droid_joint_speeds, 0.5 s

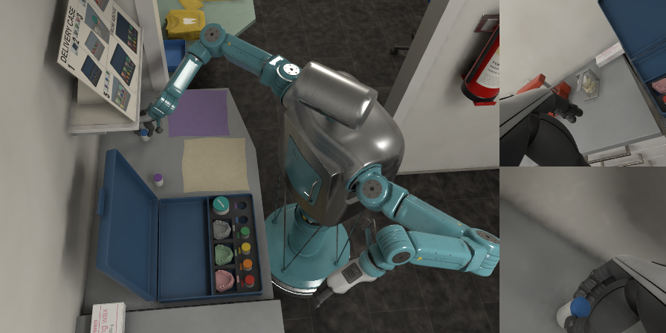R joints 108 69 -124 97 -130 60 -90, 526 -484 39, 0 0 -100, 72 -69 0, 22, tips 16 29 124, 22 67 125, 4 67 125. L joints 66 114 -23 126 108 -78 25, 329 416 339, 0 0 -100, -100 0 0, 96, tips 15 12 123, 21 -106 124, 4 -106 125. Torso joints 299. Base. Camera 724 604 1454, -29 -46 -84, -88 48 4

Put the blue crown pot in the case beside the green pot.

[0.17, 0.14, 0.08, 0.39, 0.01, 0.32, 0.00, 0.92, 0.000, 0.000, 0.000, 0.000, 0.000, 0.000, 0.000, 0.000, 0.000, 0.00, 0.00, 0.00, 0.00, 0.00, 0.00, 0.00, 0.00, 0.000, 0.000, 0.000, 0.000, 0.000, 0.000, 0.000, 0.000, 0.000, 0.000, 0.000, 0.000, 0.000]
